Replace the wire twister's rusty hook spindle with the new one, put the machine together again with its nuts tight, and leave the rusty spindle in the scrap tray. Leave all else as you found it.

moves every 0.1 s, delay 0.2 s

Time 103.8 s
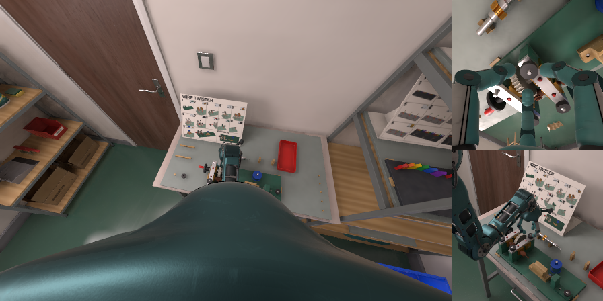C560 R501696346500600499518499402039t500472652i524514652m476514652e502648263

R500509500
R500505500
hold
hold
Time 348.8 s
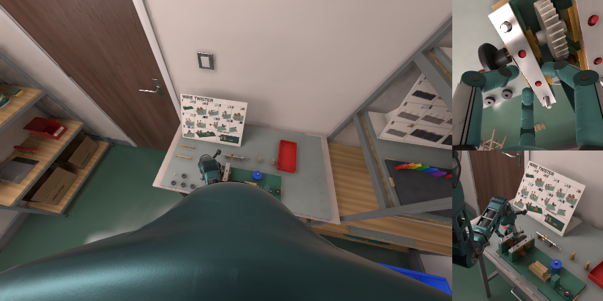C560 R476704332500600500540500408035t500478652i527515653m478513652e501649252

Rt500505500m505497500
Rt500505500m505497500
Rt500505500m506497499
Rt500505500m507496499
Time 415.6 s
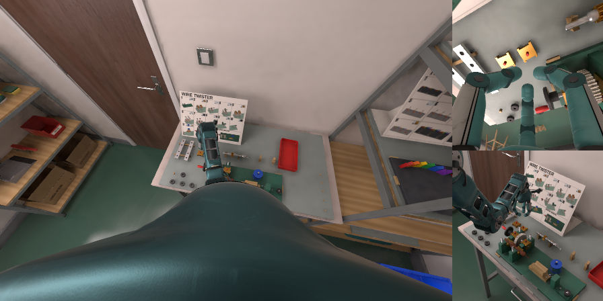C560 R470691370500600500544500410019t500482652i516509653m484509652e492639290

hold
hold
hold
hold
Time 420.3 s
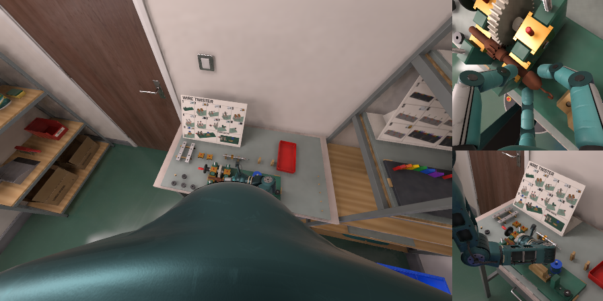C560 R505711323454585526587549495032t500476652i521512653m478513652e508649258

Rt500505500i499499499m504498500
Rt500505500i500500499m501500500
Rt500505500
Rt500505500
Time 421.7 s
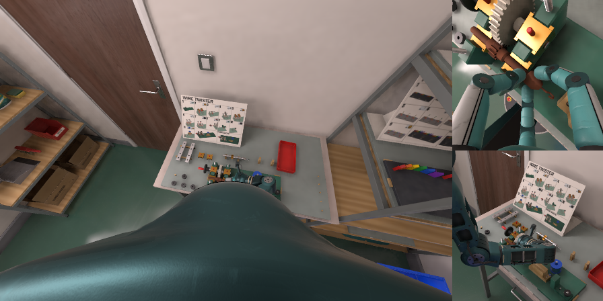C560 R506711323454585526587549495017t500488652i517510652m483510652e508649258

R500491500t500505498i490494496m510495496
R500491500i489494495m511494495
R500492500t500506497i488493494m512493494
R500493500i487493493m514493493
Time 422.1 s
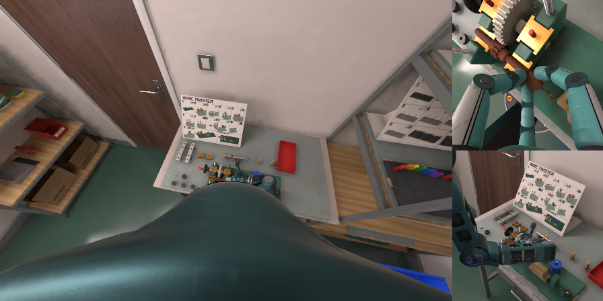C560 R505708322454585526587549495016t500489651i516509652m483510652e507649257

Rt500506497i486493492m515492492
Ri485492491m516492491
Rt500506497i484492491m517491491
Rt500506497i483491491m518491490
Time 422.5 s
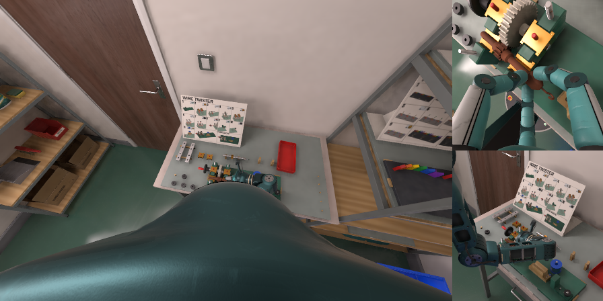C560 R505705323454585526587549495014t500491650i516509652m484510652e507649257

Rt500507496i482491489m519490489
Rt500508496i481491489m520490488
Ri480490488m522489487
R500498500t500509495i479490487m523489486
R500497500i478489486m524488486
R500496499t500510495i477489485m524488485
R500495500i476489485m525488484
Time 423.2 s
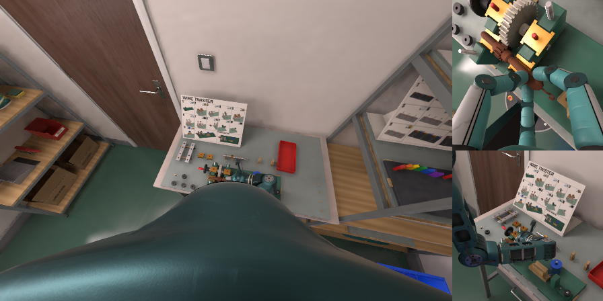C560 R505705323454585526587549495013t500492650i515509651m484509651e507649257

R500494500t500510494i475488483m526487483
R500494500t500509494i474488483m528487481
Rt500504498i472487481m529486480
Ri471487479m530486479
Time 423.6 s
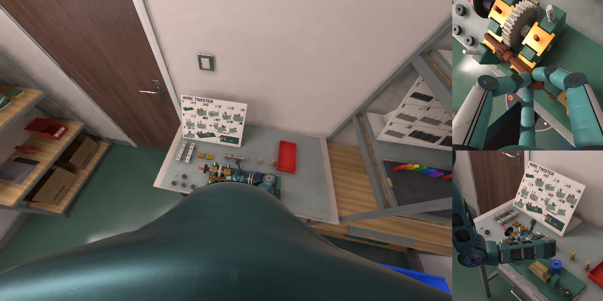C560 R505703323454585526587549495008t500498647i514508651m485509651e507649256

Rt500504498i470487478m531486478
Ri469487477m532486477
Rt500505497i468486475m533485475
R500502500t500513491i472484479m529483479
R500505500t500513490i471483478m530483478
R499508501t500514490i470483477m531482477
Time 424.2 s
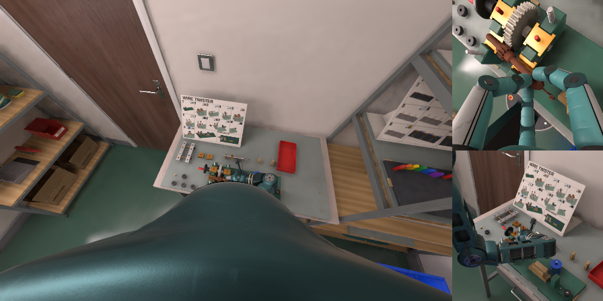C560 R505703322454585526587549495008t500498647i515508651m485509651e507649256

R498510501t500513490i469482476m531482476
R499510500t500513490i468482474m532482474
R500510500t500505496i468482473m532481473
R500509500t500500501i467481472m533481472
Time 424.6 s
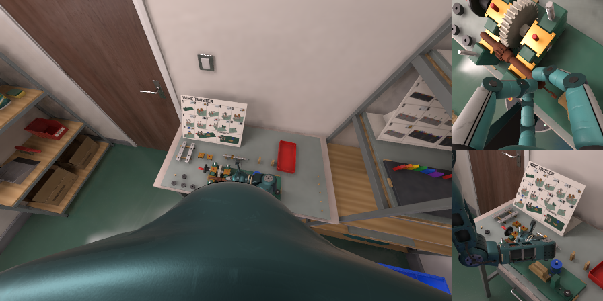C560 R505706323454585526587549495012t500510639i514508651m485508652e507649257

R500507500t500499501m534480471
R500505500i466480471m535480470
R500506500t500501499i465480469m535480469
Rt500502499m536479468
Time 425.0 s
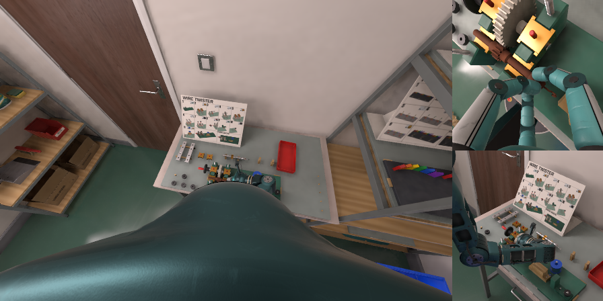C560 R505709323454585527587549495013t500511638i514508651m485508652e508649258

Rt500502499i464479468m536479467
Rt500502499i463479466m537479466
Ri463479466m538478465
Rt500499500i464479468m536479467
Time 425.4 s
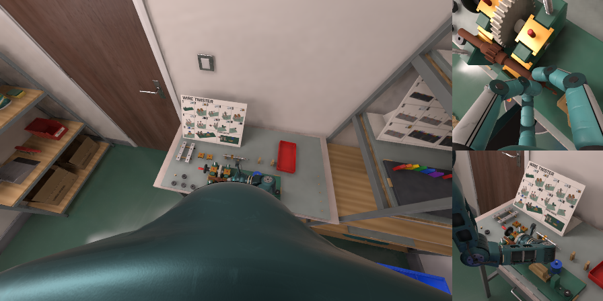C560 R505710323454585527587549495014t500513637i514508651m485508651e508649258

R498502500t500495504i470482476m531482475
R498500500t500491506i474485481m526485481
R499499499t500491506i478487484m523487484
R499499500t500493505i480488487m520488487
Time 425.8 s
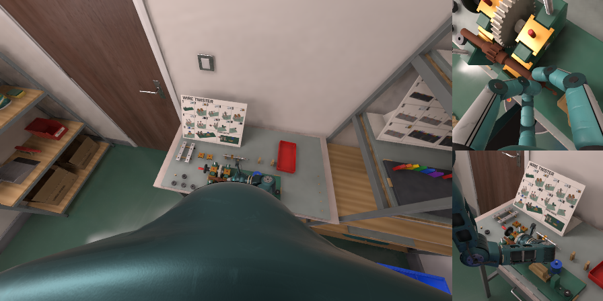C560 R505710323454585527587549495012t500511639i514508651m485508651e508649258

R499499500t500494504i482490488m519489488
Rt500494504i483490489m517490489
R500499500t500494504i484491490m516491490
Ri485491491
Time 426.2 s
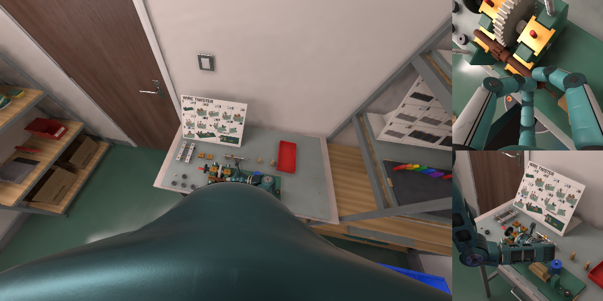C560 R505709323454585527587549495008t500504642i514508651m486508651e508649258

Rm515491491
Ri486492491m514492491
Ri486492492
Rt500494503i491495495m509495495
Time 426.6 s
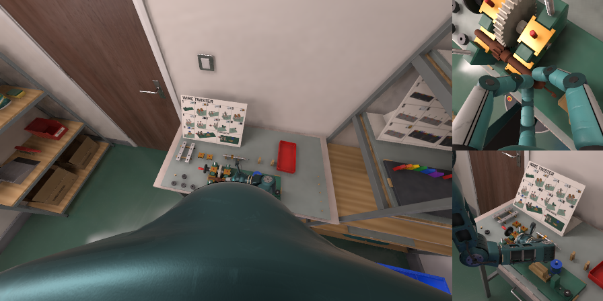C560 R505709323454585526587549495005t500500645i514508651m486508652e507649257

R500499500t500484506i500500499m501500499
Rt500479506i506503501m494503501
R500499500t500483504i507504501m493504501
Rm493504501
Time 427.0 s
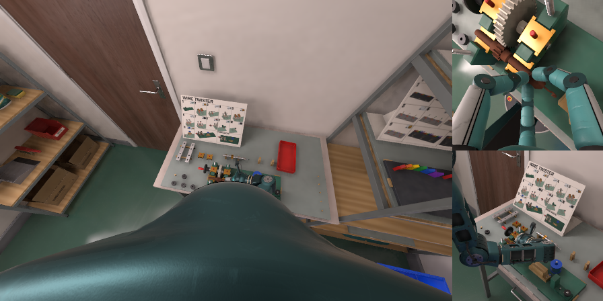C560 R505709323454585526587549495013t500489650i514508651m485509651e507649257

Ri503502501m497502501
hold
hold
R500497499
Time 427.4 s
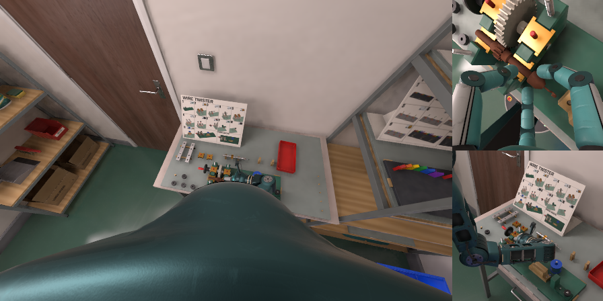C560 R505708323454585526587549495032t500476653i521512652m478512653e507649257

R500495499500501500500
R501496499502506498500
R501498498503511497500
R500499497504513496500
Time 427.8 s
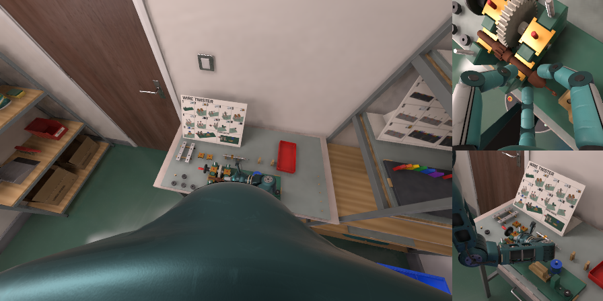C560 R505707323455585528587548494032t500476653i521512653m478512653e507649257

R500499498504513496500
R501499498504513496500
R501500498505514496500
R501500498505514495500
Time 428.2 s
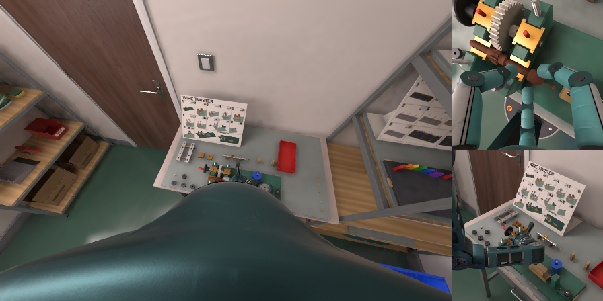C560 R506707322466585540587544480032t500476653i521512653m478512653e500649248

R501500498504513495500
R500499498504513496500
R500499498504513496500
R500499499504513496500
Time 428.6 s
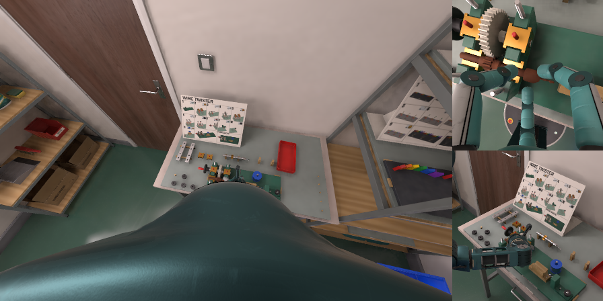C560 R507707322481584551585540465032t500476653i521512653m479512653e492648239

R501500499504511496500
R501501499502506498500
R501502499
hold
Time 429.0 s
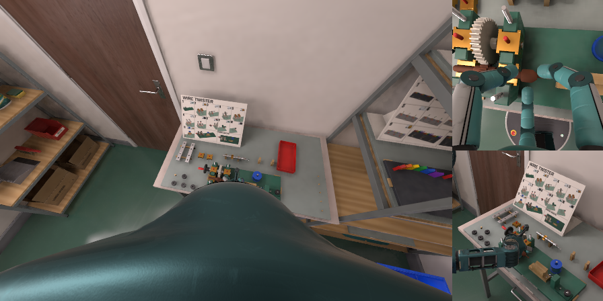C560 R507706321494582557580538453032t500476653i521512653m479512653e486646231

hold
hold
hold
R500504500
R500508500
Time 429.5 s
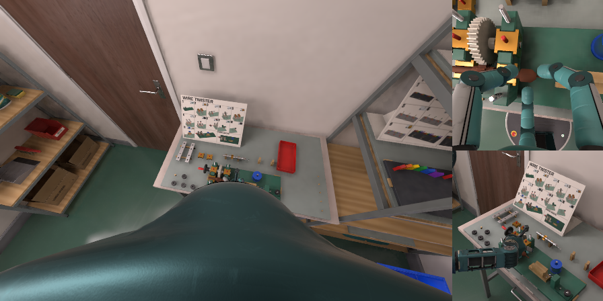C560 R507707321495582557579538453032t500476653i521512653m479512653e486646230

R500509501
R499508502
R499506503
R499505503
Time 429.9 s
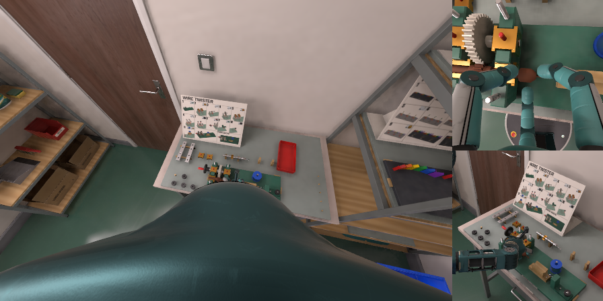C560 R507709321495582557579538453032t500476653i521512653m479512653e487646231

R500504502
R500502502
R500501501
hold
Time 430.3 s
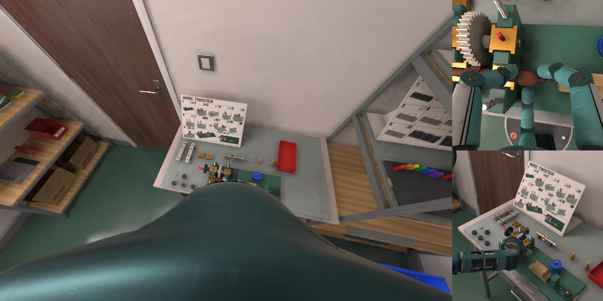C560 R507712322495582557579538453032t500476653i521512653m479512653e488646232

hold
Rt500499500
hold
R500500501
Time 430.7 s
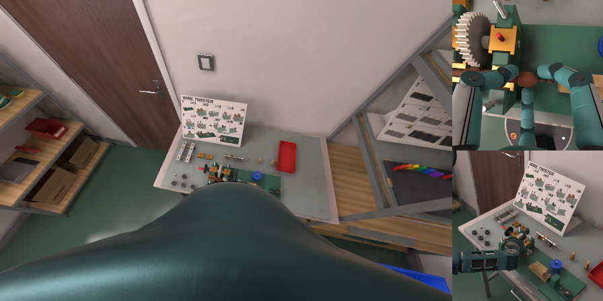C560 R507712323494582557579538453032t500477652i521512653m479512653e488646232

Ri495497500m505497500
hold
Ri495497500m505497500
Ri495497500m506497500
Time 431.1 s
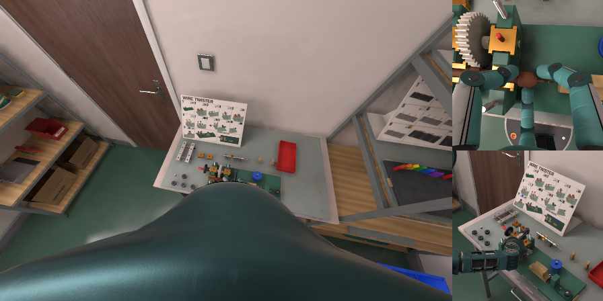C560 R507712323494582557579538453028t500477652i519511653m480511653e488646232

Rt500500501i498499499m503499499
Rt500508497i489494494m512493493
Rt500516493i480488487m521488486
Rt500520490i474485482m527484481
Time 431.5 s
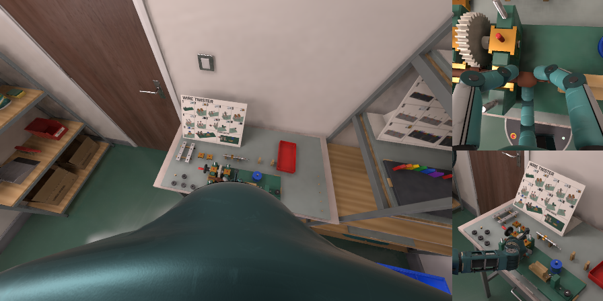C560 R507712323495582557579538453024t500477652i516509653m483510654e488646232

Rt500516492i478487486m523486485
Rt500512495i483490490m519489489
Rt500514494i480489488m521488487
Rt500516492i478487485m524486484
Rt500518490i475486483m526485482
hold
Rt500518491
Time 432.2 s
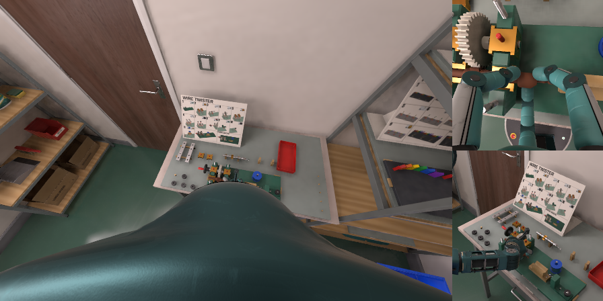C560 R507712323494582557579538453020t500480651i515509652m484509652e488647232

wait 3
R500498500
R500496500
R500495500
R499494500
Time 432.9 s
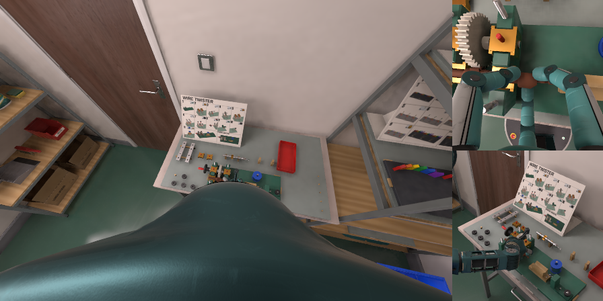C560 R507712323495582557579538453020t500480651i515508652m484509652e488646232

R499493500i476487484
R500492500
R500493500
R500495500501501501500
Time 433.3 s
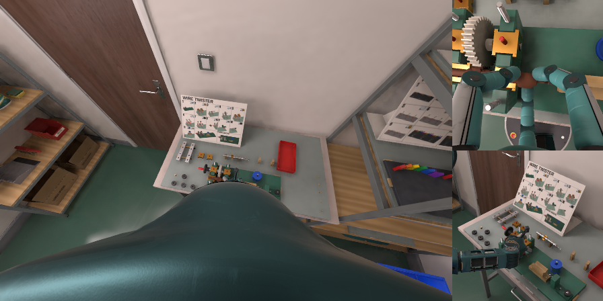C560 R507710323495582557580538453020t500480651i514508651m484509652e488646231

R500497500
Ri476488485
hold
hold
